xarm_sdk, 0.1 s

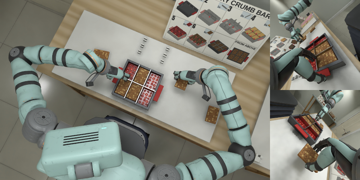R 479 -179 87, 1 -1 -100, 0 100 -1, 45, tips 13 11 104, 18 68 105, 3 69 105. L 368 92 87, -2 0 -100, -32 95 1, 57, tips 13 -4 104, 18 -74 105, 4 -74 105. Base. Camera 181 -77 1112, 16 7 -98, 41 -91 0
right.set_servo_cartesian([479.4, -178.5, 87.0, -179.4, 0.6, -180.0])
right.set_gripper_position(477)
right.move_thumb(12.9, 10.6, 104.2)
right.move_index(18.1, 68.2, 105.1)
right.move_middle(3.5, 68.6, 105.0)
left.set_servo_cartesian([367.6, 91.7, 86.5, 179.7, -1.1, -161.1])
left.set_gripper_position(602)
left.move_thumb(12.8, -4.4, 104.5)
left.move_index(17.9, -74.2, 105.4)
left.move_middle(3.7, -74.0, 105.3)
base.move(0.0, 0.0, 0.0)

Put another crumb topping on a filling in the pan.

right.set_servo_cartesian([430.3, -130.6, 86.6, -179.9, 0.0, -179.8])
right.set_gripper_position(324)
right.move_thumb(13.7, 24.3, 102.4)
right.move_index(17.9, 59.3, 104.1)
right.move_middle(3.5, 62.9, 104.0)
left.set_servo_cartesian([386.4, 122.8, 86.1, 179.7, -0.6, -142.6])
left.set_gripper_position(606)
left.move_thumb(12.9, -3.7, 104.4)
left.move_index(17.9, -74.4, 105.3)
left.move_middle(3.7, -73.5, 105.4)
